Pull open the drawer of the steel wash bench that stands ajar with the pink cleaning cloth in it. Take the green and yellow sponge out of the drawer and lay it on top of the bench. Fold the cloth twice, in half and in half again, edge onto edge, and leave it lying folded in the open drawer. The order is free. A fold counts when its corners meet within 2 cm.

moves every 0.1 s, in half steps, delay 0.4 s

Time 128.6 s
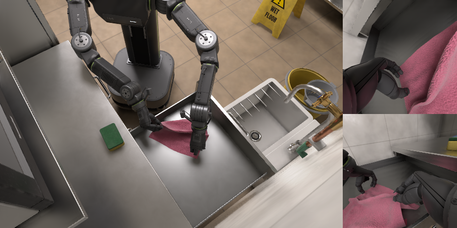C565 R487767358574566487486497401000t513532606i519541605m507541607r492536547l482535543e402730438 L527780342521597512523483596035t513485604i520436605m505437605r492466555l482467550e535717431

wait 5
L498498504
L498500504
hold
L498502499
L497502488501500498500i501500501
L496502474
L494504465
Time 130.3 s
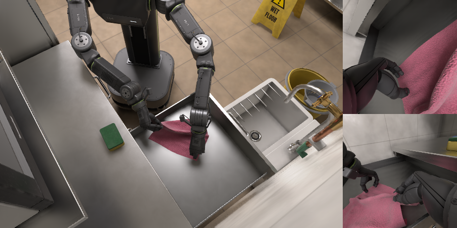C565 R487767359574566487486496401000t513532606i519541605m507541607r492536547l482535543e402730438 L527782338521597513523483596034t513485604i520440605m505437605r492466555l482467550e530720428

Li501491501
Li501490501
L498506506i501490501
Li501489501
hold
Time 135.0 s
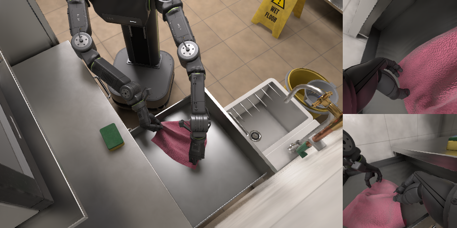C565 R487767358574566487486497401000t513532606i519541605m507541607r492536547l482535543e402730438 L527780333521597512523483596044t513487604i522425606m505434605r492466555l482467550e517723422

L509506560484500506500
L503506543
hold
hold
hold
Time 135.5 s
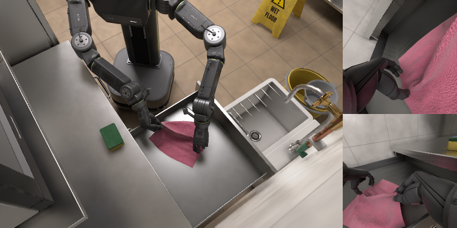C565 R487767358574566487486497401000t513532606i519541605m507541607r492536547l482535543e402730438 L530779344518598496522500598042t513488604i520432605m505434605r492466555l482467550e543717438

L500498504
hold
hold
hold
hold
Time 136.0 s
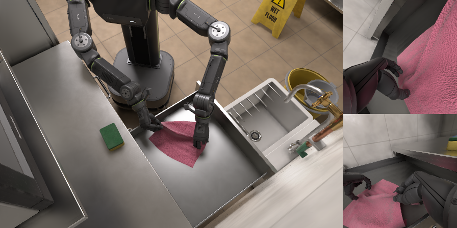C565 R487767358574566487486497401000t513532606i519541605m507541607r492536547l482535543e402730438 L530779348517598494522502598041t513488604i520433605m505434605r492466555l482467550e548716443

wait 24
L495498496499504502500
L493498491499506502500
L491504490499506502500
L494512493
L494516498
L497514501
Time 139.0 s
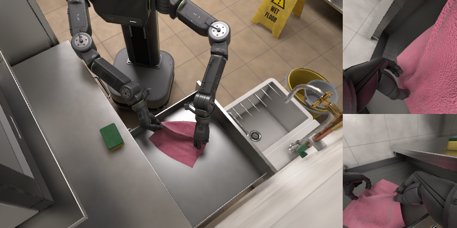C565 R487767358574566487486497401000t513532606i519541605m507541607r492536547l482535543e402730438 L531779348516598494523502597041t513488604i520433605m505434605r492466555l482467550e548716443

L497508501
hold
hold
hold
hold
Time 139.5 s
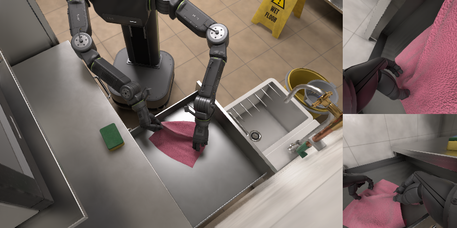C565 R487767358574566487486497401000t513532606i519541605m507541607r492536547l482535543e402730438 L530782346516599493525503597041t513488604i520433605m505434605r492466555l482467550e546717441

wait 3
L498500504
L499502502
L499504502
L499506502i500501500m500501500
Lt500496500i500505500m500505500
hold
L501504503i500505500m500504500
Lt500495500i500505500m500504500
Lm500504500
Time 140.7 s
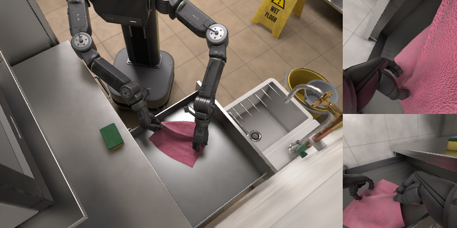C565 R487767359574566487486496401000t513532606i519541605m507541607r492536547l482535543e402730438 L530783346516599493525503597041t513488604i520433605m505434605r492466555l482467550e546718441

Lt501496500i500504500m500504500
Lt501496500i500504500m500504500
Lt501496500i500504500m500504500
Lt501495500i500504500m500504500
L499502502t501495500i500504500m500504500
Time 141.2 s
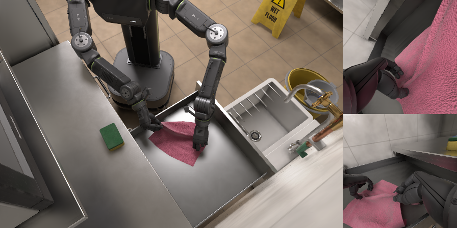C565 R487767359574566487486497401000t513532606i519541605m507541607r492536547l482535543e402730438 L530783346515599493525503597031t512484604i520439605m505441605r492466555l482467550e546718441

Lt501495500i500504500m500504500
L499504502t501495500i500504500m500504500
Lt500495500i500504500m500504500
Lt500495500i500504500m500505500
Lt500495500i500504500m500505500
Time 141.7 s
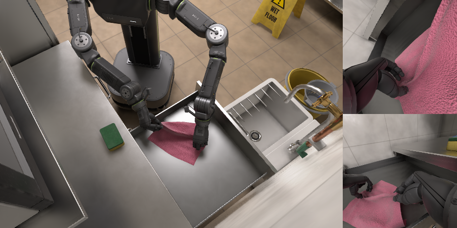C565 R487767359574566487486496401000t513532606i519541605m507541607r492536547l482535543e402730438 L530783346516599493525503597021t512480604i520445605m505447605r492466555l482467550e546718441

Lt501495500i500503501m500505500
Lt501494500i500503501m500505500
Lt501494500i500504500m500505500
L498504504t500494500i500505500m500505500
Lt500494500i500505500m500505500
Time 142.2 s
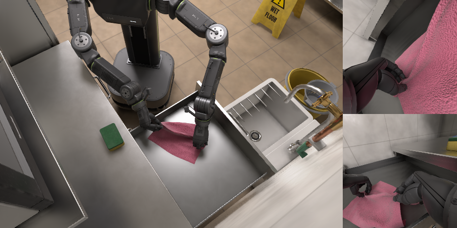C565 R487767359574566487486496401000t513532606i519541605m507541607r492536547l482535543e402730438 L530783346516599493525503597009t512474605i520451605m505453605r492466555l482467550e546718441

Lt500492499i500505499m500505499
Lt500494499m500504498
Lt501487496i499506498m499508496
L501504503t502481493i498507497m499511494r500500498l500500498
L501502503t502478492i497508497m498513493
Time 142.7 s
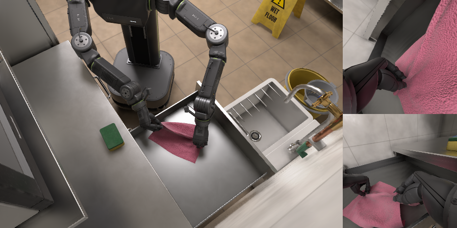C565 R487767359574566487486496401000t513532606i519541605m507541607r492536547l482535543e402730438 L530782346515599493525503597000t512469606i520456606m505458607r492466555l482467550e546718441

Lr500500497
Ll501500498
Lr499500498
Lr499500498l500500498
Lr500500498l500500498
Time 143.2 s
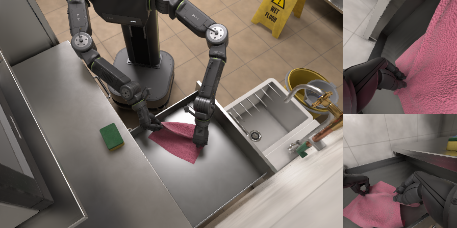C565 R487767359574566487486496401000t513532606i519541605m507541607r492536547l482535543e402730438 L530782346516599493525503597000t512469606i521458606m507458607r492466553l482467548e546718441

Lr500500498
Lr500499498l500499498
Lr500499498
hold
Lr500499499l500499499
hold
Lr500499499
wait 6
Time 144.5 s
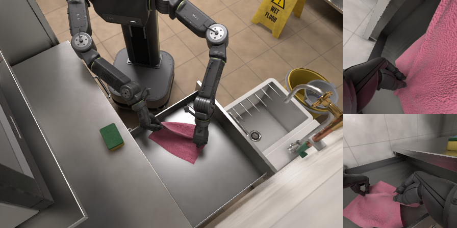C565 R487767359574566487486497401000t513532606i519541605m507541607r492536547l482535543e402730438 L530782346516599493525503597000t512469606i520458605m507458607r492464547l482465543e546718441

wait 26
L498498504
L498496504t502479492
Lt502485494i499504498m498507495r500500501l500501501
L499496502t501496498i500494501m499497498r500501503l501502504
Lt501504498i500491500m499489499r500501505l500501504
L499496502t501505499i500490500m499490499l500501503
Lt501507499i500490499m499492499
Lt500504500i500495499m500497499r500500502l500500501
Li500498500l500500501
Lm500501500l500500501
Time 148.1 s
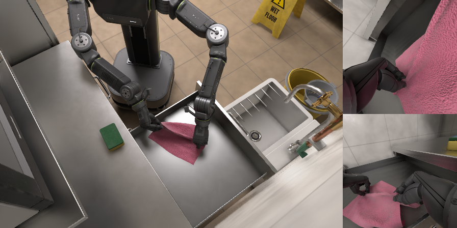C565 R487767358574566487486497401000t513532606i519541605m507541607r492536547l482535543e402730438 L530782346516599493525503597003t513469604i520454606m506452606r492465551l482466547e546718441

L498498499r500501502l501501502
L497498497
L495498496
hold
hold
hold
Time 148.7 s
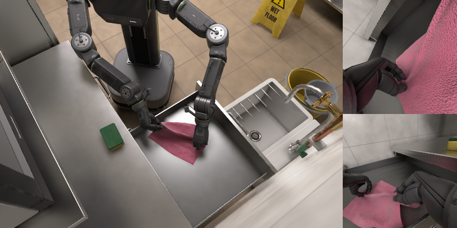C565 R487767358574566487486497401000t513532606i519541605m507541607r492536547l482535543e402730438 L530782346516599493525503597014t513475604i520447605m505448605r492466554l482467549e546718441

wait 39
Lm500499500
L499502502
L499506502
L499510502
L501510503
hold
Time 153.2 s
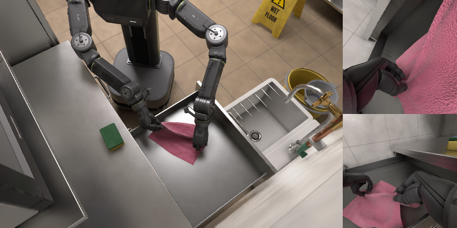C565 R487767358574566487486497401000t513532606i519541605m507541607r492536547l482535543e402730438 L529782345516599493525503597015t513475604i520447605m505447605r492466555l482468550e545718440

L501508503
L501506503i500499500
hold
Lt500496500i500504500m500504500
Li500503500
Li500504500m500504500
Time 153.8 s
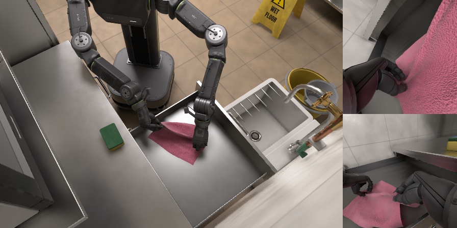C565 R487767359574566487486496401000t513532606i519541605m507541607r492536547l482535543e402730438 L529783345515599493525503597014t512474604i520448605m505447605r492466555l482468550e545718440

L500504504t500496500i500504500m500505500
hold
Lt500497500i500504500m500505500
L498506504t500496500i500504500m500505500
Lm500505500
Lt501495500i501504500m500505500
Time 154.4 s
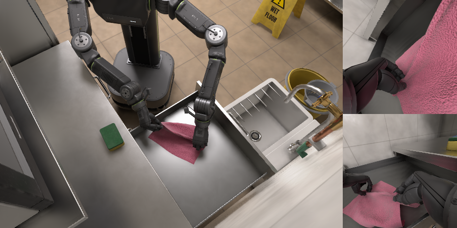C565 R487767359574566487486497401000t513532606i519541605m507541607r492536547l482535543e402730438 L530783345515599493525503597005t512470604i519452605m505452605r492466555l482468550e545718440

Lt501494500m500506499
L501506503t501498500i500504500
L501506503i499505499m499504498
Lt501491497i499502499m499507497
L500504504t502484495i498504498m499509495r500500498l500499499
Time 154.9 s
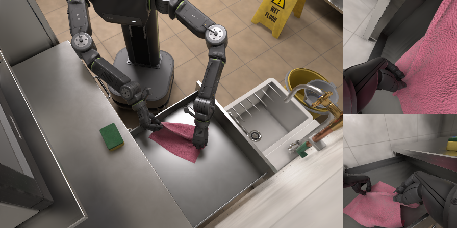C565 R487767359574566487486496401000t513532606i519541605m507541607r492536547l482535543e402730438 L529782345515599493525503597000t512469605i520457605m506456607r492466555l482468550e545718440

Lt503479492i497506497m499511494l500500498
L501504503m498511494r500500497
L501506503t503478492i498507497l501500498
Lr500500498l501499498
Lm497511494r500500498
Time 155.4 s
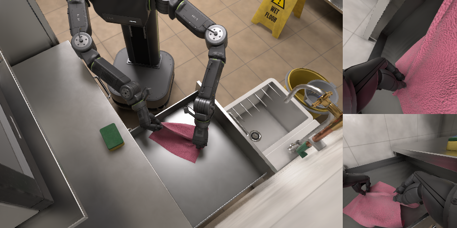C565 R487767359574566487486497401000t513532606i519541605m507541607r492536547l482535543e402730438 L529782345515599493525503597000t512469606i520459605m507457607r492466554l482467549e545718440

Lr500500498l500500498
Lr500500498l500500498
Lr500500498
Lr499499498l500500498
Ll500499499
Ll500499499
Lm497512494r500499499
Ll500499499
Lr500499499
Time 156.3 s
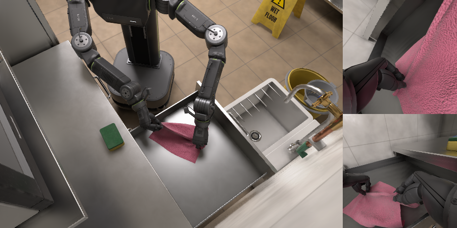C565 R487767359574566487486496401000t513532606i519541605m507541607r492536547l482535543e402730438 L529782345515599493525503597000t511469606i520459605m507457607r492466548l482466544e545718440

Lr500499499
hold
hold
hold
hold
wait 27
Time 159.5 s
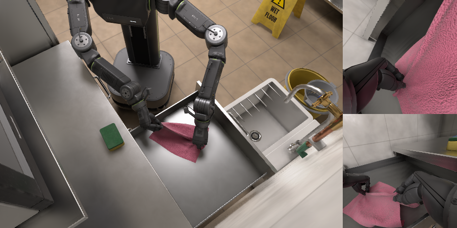C565 R487767359574566487486496401000t513532606i519541605m507541607r492536547l482535543e402730438 L529783345515599493525503597000t510469606i520460605m503458607r492464547l482465543e545718440

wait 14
R498492504501502498500 L502482505
R498486504501504498500 L502460510
R499478506502504496500 L505438513
R500472511502504496500 L505426519
R501466513502504494500 L509418526500496500500
R502462516 L511416531501494498500
R502462516503504497500 L513416536501492498500
R502462520503504497500 L513420541
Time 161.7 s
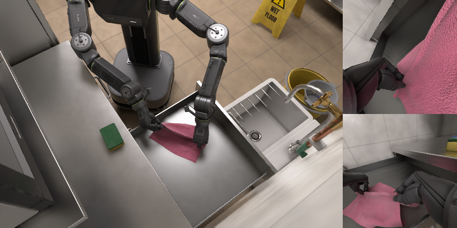C565 R487766358574565486484497401000t513532606i519541605m507541607r492536547l482535543e402730438 L530779346516599493525503597000t510468605i520461605m503458607r492464547l482465543e547717442

R503464523503504497500 L512430547500496500500
R502468525503504497500 L510442548
R500478520 L507462538500498500500
R499488513
hold
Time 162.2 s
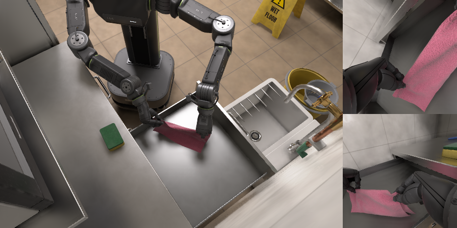C565 R488759361576564485481500402000t513532606i519541605m507541607r492536547l482535543e399727437 L532763351516598494521503598000t510468605i520461605m503458607r492464547l482465543e552712448

hold
hold
hold
hold
hold
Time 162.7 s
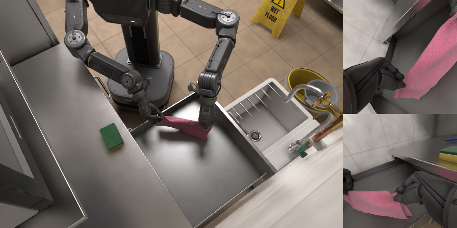C565 R488755364576563485479501402000t513532606i519541605m507541607r492536547l482535543e397725436 L534756357517598493520503598000t510468605i520461605m503458607r492464547l482465543e556711454

hold
hold
hold
hold
hold
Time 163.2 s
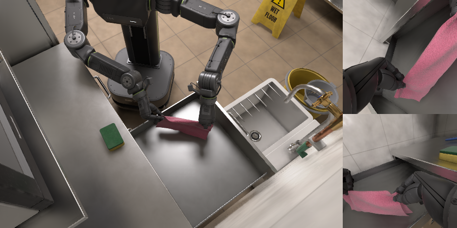C565 R489755364576563485480501402000t513532606i519541605m507541607r492536547l482535543e397725436 L534756357517598494520503598000t510468605i520461605m503458607r492464547l482465543e556711454

hold
hold
hold
hold
hold
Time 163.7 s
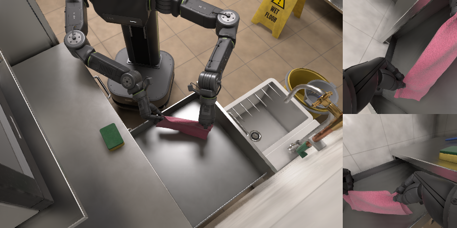C565 R489755364576563485480501402000t513532606i519541605m507541607r492536547l482535543e397725436 L534756357517598494520503598000t510468605i520461605m503458607r492464547l482465543e556711454

hold
R497504492498500499500 L493502482500504500500e484494476
R494512480497500501500 L487510459500510500500e471494457
R492522473496502500500 L482526446500514500500e462498446
R490532472496502500500 L483542444500516500500e459504445
R491536476496502500500 L483554449498514499500e460516448
R489538480496502500500 L483560453498514499500e459524449
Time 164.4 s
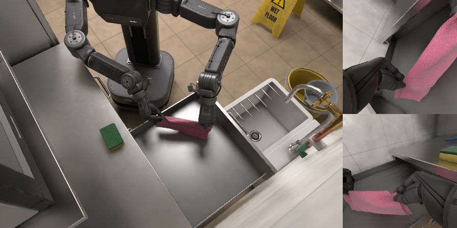C565 R489755363576563485480501402000t513532606i519541605m507541607r492536547l482535543e397725436 L534756356516598494521503598000t510468605i520461605m503458607r492464547l482465543e556711453

R488538482496502498500 L482562455498514499500e456528450
R488540482496502498500 L481562454498514499500
R487536484494502498500 L478560456498512499500
R487534484494500498500 L477556457498510499500
R487528485494500498500 L476552461498510499500
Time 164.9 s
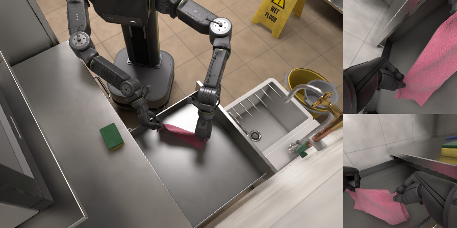C565 R487762357576563483479498402000t513532606i519541605m507541607r492536547l482535543e401728437 L530765345516598493531502595000t510468605i520461605m503458607r492464547l482465543e548712444

R488524488494500498500 L477546464498508499500
R492516494 L483532475498506499500
R494508498 L490518487
hold
hold
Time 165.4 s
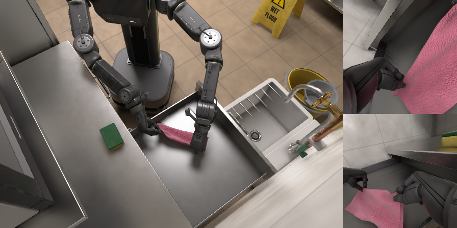C565 R485769353577561481479496402000t513532606i519541605m507541607r492536547l482535543e404733439 L526776336515598491538502592000t510468605i520461605m503458607r492464547l482465543e539718435

hold
hold
hold
hold
hold
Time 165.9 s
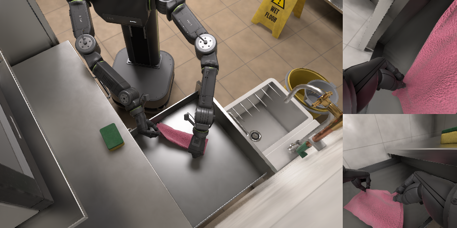C565 R484771352577560480478495402000t513532606i519541605m507541607r492536547l482535543e405734439 L525780334515598491540503592000t510468605i520461605m503458607r492464547l482465543e534722431

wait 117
R499482506501500498500 L501470507504498500500
R502464510 L505442513508494497500
R504446511 L509414519511492496500
R503438512503500499500 L510404526513488495500
R505444519 L515408541518486495500e516444513
R507452525504498500500 L517420556523482493500
R507464534504496500500 L520436574527480492500
R509468539506494501500 L521452588529478493500
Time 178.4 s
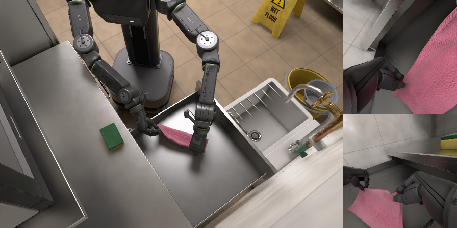C565 R485766353577560480478495403000t513532606i519541605m507541607r492536547l482535543e404732439 L526772335517598495537499593000t510468605i520461605m503458607r492464547l482465543e535718432

R510474542506494502500 L524462595529478493500
R509476543506494502500 L523468597529478493500
R508480541506494502500 L521472592529480493500
R506482535 L518476580527482494500
R504488526504496502500 L512484558
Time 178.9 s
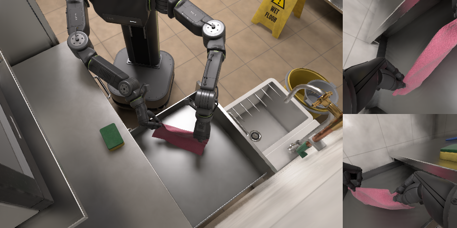C565 R487758358578561483480498402000t513532606i519541605m507541607r492536547l482535543e399727437 L530758348520597512526483595000t510468605i520461605m503458607r492464547l482465543e541708437

hold
hold
L499496506503498499500
hold
hold
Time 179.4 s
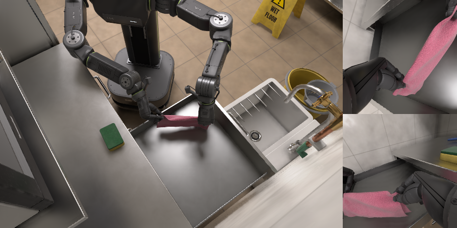C565 R488754364577562487483501402000t513532606i519541605m507541607r492536547l482535543e396725436 L534754363522593529513468594000t510468605i520461605m503458607r492464547l482465543e548705444

hold
hold
hold
hold
hold
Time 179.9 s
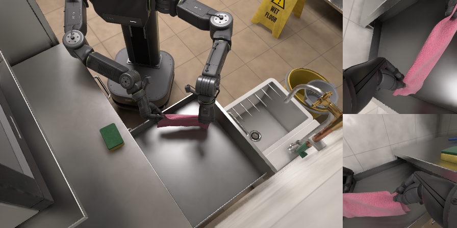C565 R489754365577563488483502401000t513532606i519541605m507541607r492536547l482535543e396725436 L534754364522593531512466593000t510468605i520461605m503458607r492464547l482465543e548705444

hold
hold
hold
hold
hold
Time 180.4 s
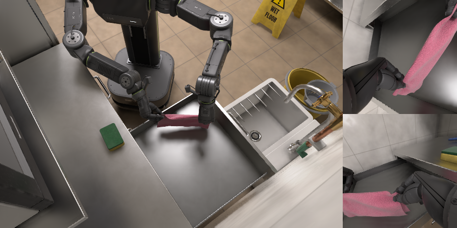C565 R489754365577563488483502401000t513532606i519541605m507541607r492536547l482535543e396725436 L534754364522593531512466593000t510468605i520461605m503458607r492464547l482465543e548705444

hold
hold
hold
hold
hold
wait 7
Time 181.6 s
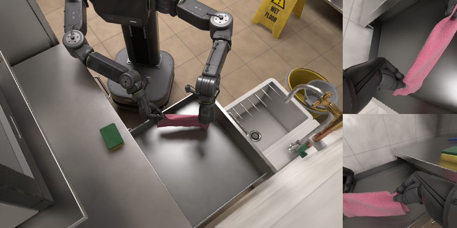C565 R489754365577563488483502401000t513532606i519541605m507541607r492536547l482535543e396725436 L534754364522593531512466593000t510468605i520461605m503458607r492464547l482465543e548705444

hold
hold
hold
hold
hold
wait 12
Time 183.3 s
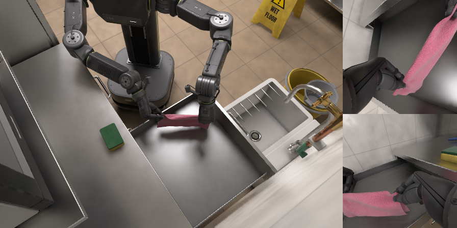C565 R489754365577563488483502401000t513532606i519541605m507541607r492536547l482535543e396725436 L534754364522593531512466593000t510468605i520461605m503458607r492464547l482465543e548705444

hold
hold
hold
hold
hold
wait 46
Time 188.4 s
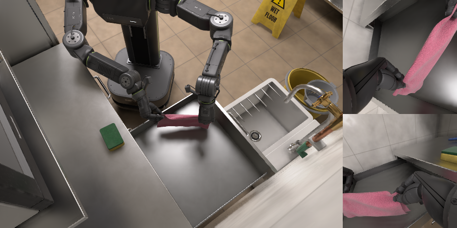C565 R489754365577563488483502401000t513532606i519541605m507541607r492536547l482535543e396725436 L534754364522593531512466593000t510468605i520461605m503458607r492464547l482465543e548705444

hold
hold
hold
hold
hold
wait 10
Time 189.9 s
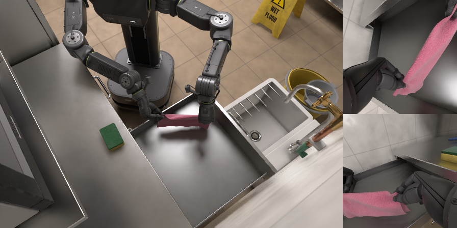C565 R489754365577563488483502401000t513532606i519541605m507541607r492536547l482535543e396725436 L534754364522593531512466593000t510468605i520461605m503458607r492464547l482465543e548705444

hold
hold
hold
hold
hold
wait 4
